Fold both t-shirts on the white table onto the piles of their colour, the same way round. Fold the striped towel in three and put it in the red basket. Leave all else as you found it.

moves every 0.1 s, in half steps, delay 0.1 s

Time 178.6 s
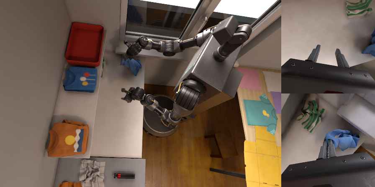C569 R503785433465591523565505576005e590752438 L507802354458588521546500589050e594776302

R471342528526464539500e510498547
R487338532526466541500e514498548
R505336534523468542500e519502543
R519340535519474543500e522508530
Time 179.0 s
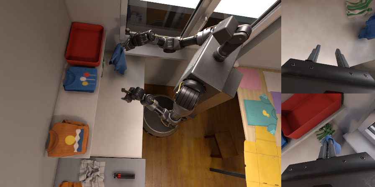C569 R496751438437573526542503591005e592752446 L507802354458588521546500589050e594776302

R531356534515478540500e520514511
R538382531513484534500e516516491
R541400528510488529500e511514478
R538420523509492525500e506512473
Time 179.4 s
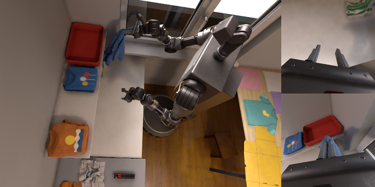C569 R503721445416549521525502597005e595754446 L508802354458588521546500589050e594776302

R535438518506496520500e500508471
R531450517505498515500e497506475
R526462514504498511500e499502479
R520472511502498509500e499500485
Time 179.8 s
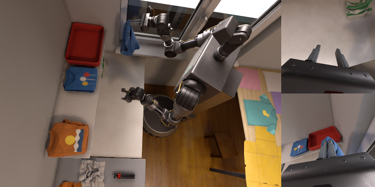C569 R510707449408536519520501598005e595757438 L508802354458588521546500589050e594776302

R515480507503500507500e500500492
R509488504e498502498
Re500500502
hold
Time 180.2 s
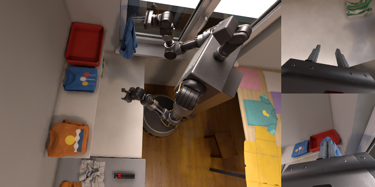C569 R514702451407531518519500598005e595757435 L508802354458588521546500589050e594776302

hold
hold
hold
hold
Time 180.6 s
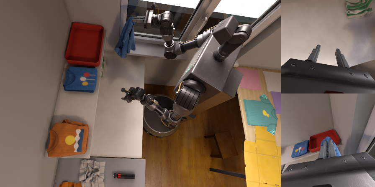C569 R514702451407531519519500598005e595756435 L507802354458588521546500589050e594776302

hold
hold
hold
hold
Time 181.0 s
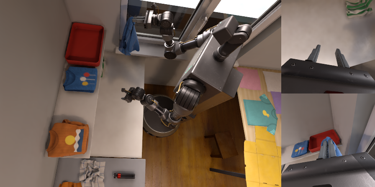C569 R514702451407531519519500598005e595756435 L507802354458588521546500589050e594776302

hold
hold
hold
hold
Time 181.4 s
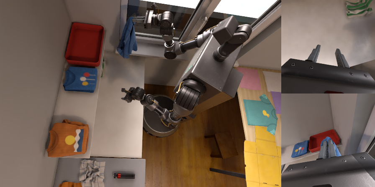C569 R514702451407531519519500598005e595756435 L508802354458588521546500589050e594776302

hold
hold
hold
hold
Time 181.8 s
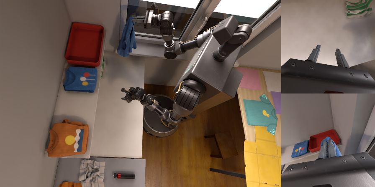C569 R514702451407531519519500598005e595756435 L508802354458588521546500589050e594776302

hold
hold
hold
hold
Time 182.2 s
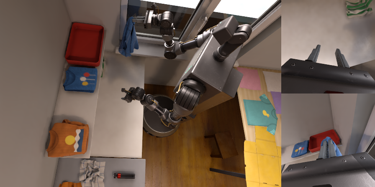C569 R514702451407531519519500598005e595756435 L507802354458588521546500589050e594776302

hold
hold
hold
hold
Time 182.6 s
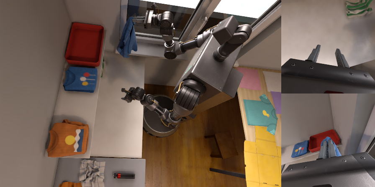C569 R514702451407531519519500598005e595756435 L508802354458588521546500589050e594776302

hold
hold
hold
B494500500
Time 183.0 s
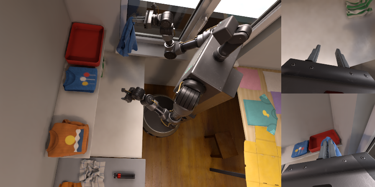C569 R514702451407531519519500598005e595756435 L507802354458588521546500589050e594776302

B480500500
B465500500
B455500499
B453500500
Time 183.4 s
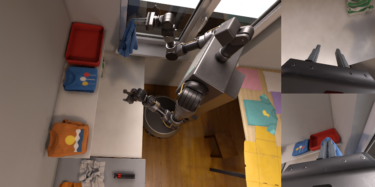C569 R518703448407532518519500598005e602756431 L513803350459589521546500589050e600776298

B459500500
B472500500
B488500501
B497500509
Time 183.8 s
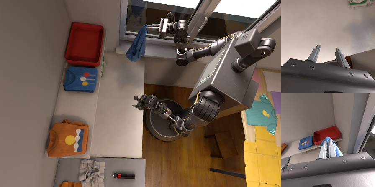C569 R537701436407530519520500598005e617757422 L530801339457588522546500589050e615776289

B496500522
R498500498 B492500538
R509492488 L508496492 B488500551
R509492488 B485499561
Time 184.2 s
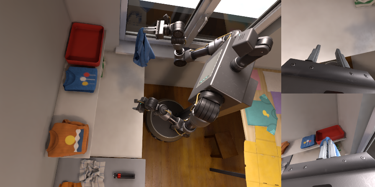C569 R530703430406532513513500599005e614757418 L531803332457588518540500592050e621776285

R503498495 L503498497 B484499567
B484499570
R497502505500498500500 B484499571
L500500500 B484499569
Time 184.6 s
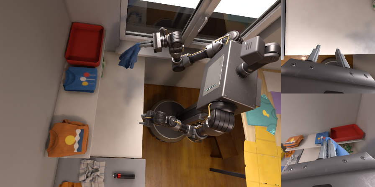C569 R524702399405531494494500600005e607756406 L543802304454588510521500598050e640776277

B485499562
B487499552
B490500540
L497500505 B494500526
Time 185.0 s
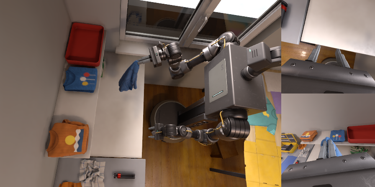C569 R522702370408531475474499597005e602756391 L559802280453588501502500600050e659776273

R494502507 B497500511
R497502505 L495502503
R500500502 L498500502
hold
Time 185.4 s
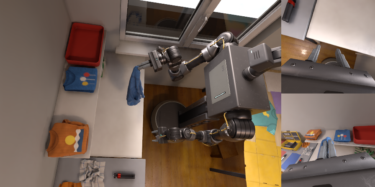C569 R522702364410531471469500595005e602756387 L564802275453588499497500600050e664776272

hold
hold
hold
hold
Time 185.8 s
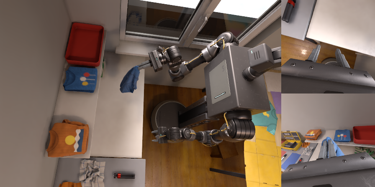C569 R522702364410531471469500595005e602756387 L564802275453588499497500600050e664776271

hold
hold
hold
hold
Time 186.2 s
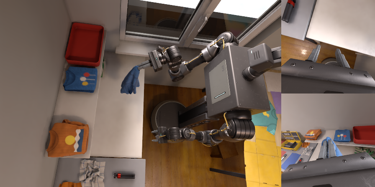C569 R522702364410531471469500595005e602756387 L563802275453588499497500600050e664776272

hold
hold
hold
hold
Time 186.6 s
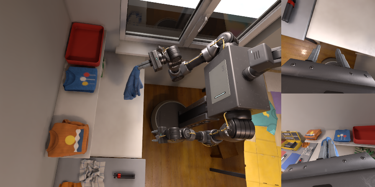C569 R522702364410531471469500595005e602756387 L563802275453588499497500600050e664776272

hold
hold
hold
hold
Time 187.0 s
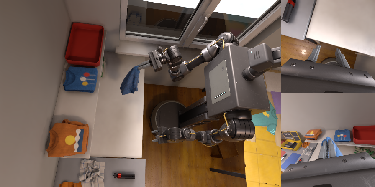C569 R522702364410531471469500595005e602756387 L564802275453588499497500600050e664776272

hold
hold
hold
hold
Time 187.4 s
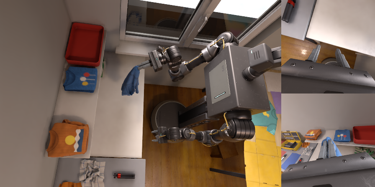C569 R522702364410531471469500595005e602756387 L564802275453588499497500600050e664776272

hold
hold
hold
hold
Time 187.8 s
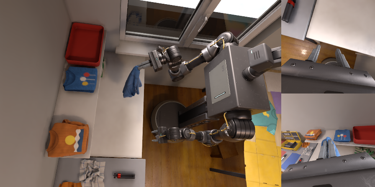C569 R522702364410531471469500595005e602756387 L564802275453588499497500600050e664776272

hold
hold
hold
hold
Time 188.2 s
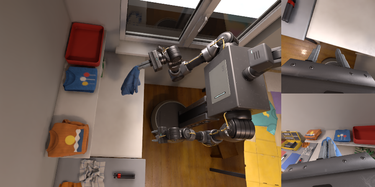C569 R522702364410531471469500595005e602756387 L564802275453588499497500600050e664776272

hold
hold
hold
hold
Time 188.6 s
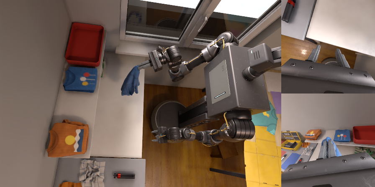C569 R522702364410531471469500595005e602756387 L564802275453588499497500600050e664776272

hold
hold
hold
hold
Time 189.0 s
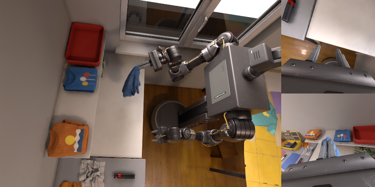C569 R522702364410531471469500595005e602756387 L564802275453588499497500600050e664776272

hold
hold
hold
hold
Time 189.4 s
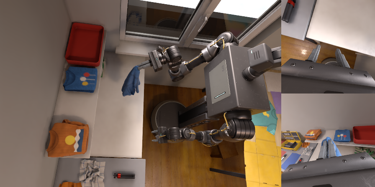C569 R522702364410531471469500595005e602756387 L564802275453588499497500600050e664776272

hold
hold
hold
hold
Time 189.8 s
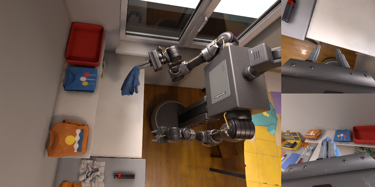C569 R522702364410531471469500595005e602756387 L564802275453588499497500600050e664776272

hold
hold
hold
hold
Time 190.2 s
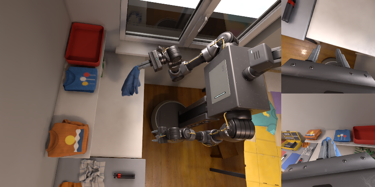C569 R522702364410531471469500595005e602756387 L564802275453588499497500600050e664776272

hold
hold
hold
hold
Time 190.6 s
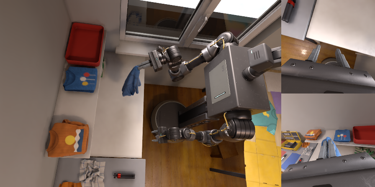C569 R522702364410531471469500595005e602756387 L564802275453588499497500600050e664776272

hold
hold
hold
hold
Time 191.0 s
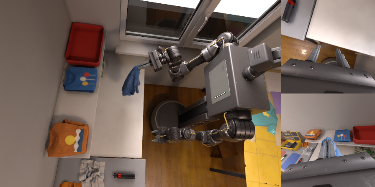C569 R522702364410531471469500595005e602756387 L564802275453588499497500600050e664776272

hold
hold
hold
hold
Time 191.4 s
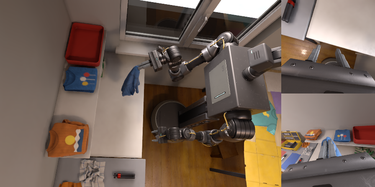C569 R522702364410531471469500595005e602756387 L564802275453588499497500600050e664776272

hold
hold
hold
hold
hold
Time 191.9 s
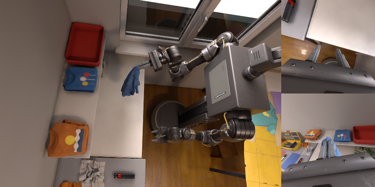C569 R522702364410531471469500595005e602756387 L564802275453588499497500600050e664776272

hold
hold
hold
hold
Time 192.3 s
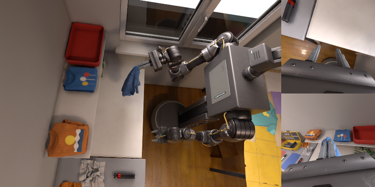C569 R522702364410531471469500595005e602756387 L564802275453588499497500600050e664776272

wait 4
Le500500516
Le501500531
Le500500537
Le496502538
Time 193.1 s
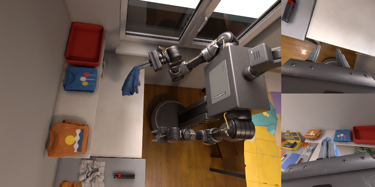C569 R522702364410531471469500595005e602756387 L564802275453588499497500600050e664776275

Le494502538
Le490500537
R500498500 L495500503502502502500e490498535
R500494500500500502500 L482498508501508513500e497498532
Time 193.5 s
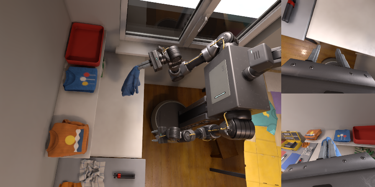C569 R522702364410531471469500595005e602756387 L563802275453588499498500600050e663776282

R502490500 L468494515503514521500e496498534
R502486500499500504500 L459492519504516526500e493498523
R500486500 L452492522504516528500e496502489
R500486500500500502500 L450494523504516526500e500506463
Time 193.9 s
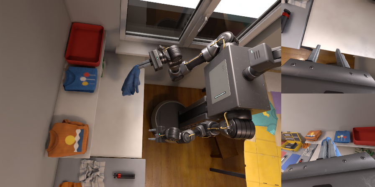C569 R522700364409529471469500595005e601756387 L556801279440580506507498600050e661776288

R500484498500500502500 L452492524503516525500e497504469
R500482498499500504500 L451492526504516528500
R502482502 L455492529504516528500
R502480502497502503500e487492513 L462492530504516526500
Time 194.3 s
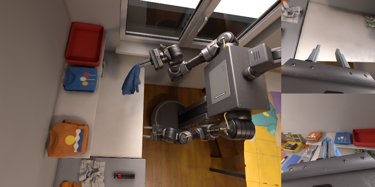C569 R522696364408527471469499595005e599754386 L545800284427566516520498598050e660777283

R502480502e483492521 L466492531504518526500
R502480500499500504500e483490519 L472496535506520520500
R500480500e485490511 L479498538507522514500
R500480498499500504500 L484498544508524512500
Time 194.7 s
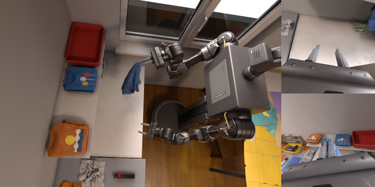C569 R523692364408525471470500595005e596753390 L538798292420553529533499594050e657777280

R502480500 L485498548510524512500
R502480502499500504500 L484498552510524510500
R502482502 L486498554508524510500
R500482500500500502500 L487498557508524512500
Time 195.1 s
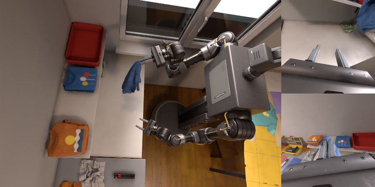C569 R523688364407523471470500595005e594750390 L535798302423544546550496587050e652777275

R500480500499500504500 L489500557510524512500
R500482500 L490500555510524512500
R502482500498500502500 L492500556508524510500
R502484500498500502500 L492498554508524510500
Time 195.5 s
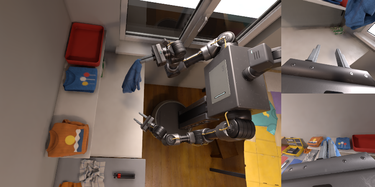C569 R523684364407521471470500595005e592748390 L532798314429534562564496576050e645777273

R502484500499502504500 L492498552510524512500
R500484500499502504500 L493500548510524512500
R500486502499500504500 L496500546508524512500
R500488500 L496498538508524512500
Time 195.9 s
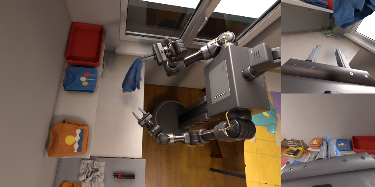C569 R523681364406519472471500596005e589746391 L531798325438524575577498564050e636776272

R502490498500500502500 L498498528508520510500
R500494498500500502500 L499498514
L501500504502504500500
L502498500500502500500
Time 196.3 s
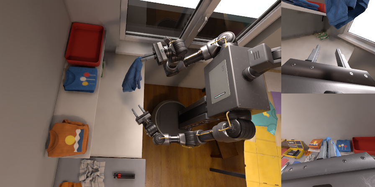C569 R523680364406518471471500596005e589746391 L530798330446517583584500555050e628774270

hold
R502500500 L500500500
hold
hold
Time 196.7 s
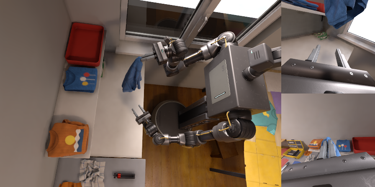C569 R523680364406518471471500596005e589746390 L530798330447517583584500554050e627774269

hold
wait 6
L499488506502502500526
L495474513503504503500e488498510
L492466519503506503500e483496513
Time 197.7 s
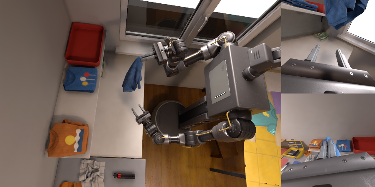C569 R523680364406518471471500596005e589746390 L530796331447516584585500553061e627774269

L493464521504506501500
L491462521504506501500
L493462521503506503500
L494466517503506503500
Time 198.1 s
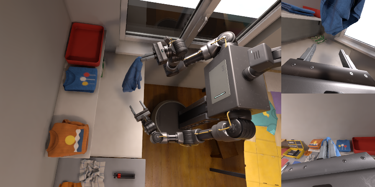C569 R523680364406518471471500596005e589746390 L528788335451513586587500550076e623773272

L495472515503506503500
L496484507
L500494502502502500500
hold
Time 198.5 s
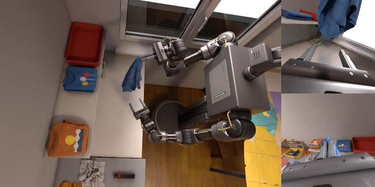C569 R523680364406518471471500596005e589746390 L527784338454511588588500547076e620772272

hold
hold
Le500500480
Le499496457
L500500500e498492446
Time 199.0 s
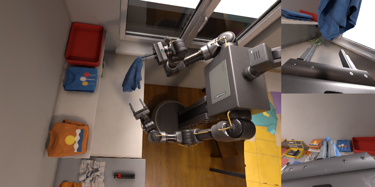C569 R523680364406518471471500596005e589746390 L527783338454511588589500547076e620772271

Le494490445
Le492488445
Le490486446
L500502502502496502474e493488459
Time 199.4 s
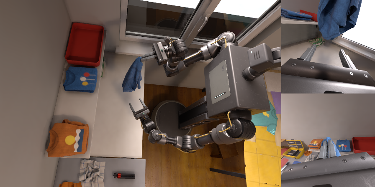C569 R523680364406518471471500596005e589746390 L527783338454511588589500546076e618770259

L492508506505490505500e505498489
L487512513511486507500
L484516517513482507500
L483518519510482508500
